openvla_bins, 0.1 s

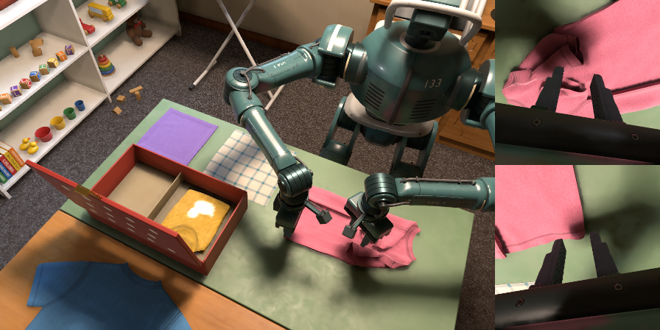R 114 161 992, 5 61 79, -41 73 -54, 32. L 287 180 970, 2 61 80, -51 -68 53, 36. Base. Camera 946, -1 -61 -79

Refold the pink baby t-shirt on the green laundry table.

128 129 130 128 128 128 75 128 129 130 128 128 128 83 128 128 128
